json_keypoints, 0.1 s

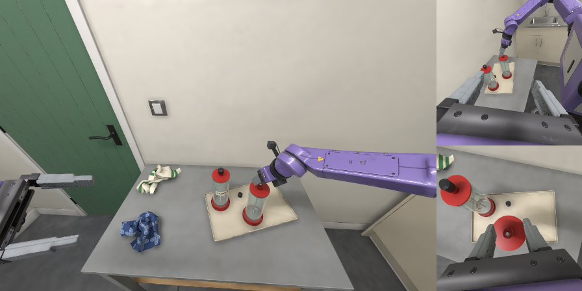R 541 -150 269, 43 20 -88, 43 -91 0, 54. L 272 263 479, 40 -84 -36, -91 -30 -30, 94. Base. Camera 136 5 730, 80 4 -60, 5 -100 0
{"right": {"points": [489.2, -173.7, 374.3, 525.1, -116.3, 268.6, 556.4, -183.0, 268.8]}, "left": {"points": [224.7, 364.3, 521.9, 220.6, 245.8, 461.8, 324.0, 279.9, 495.9]}, "base": [0.0, 0.0, 0.000]}

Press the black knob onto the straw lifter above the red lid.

{"right": {"points": [533.2, -187.3, 380.9, 562.8, -122.1, 277.8, 603.0, -183.8, 276.6]}, "left": {"points": [225.6, 364.2, 521.8, 221.5, 245.8, 461.7, 324.8, 279.8, 495.7]}, "base": [-0.1, 0.0, 0.000]}
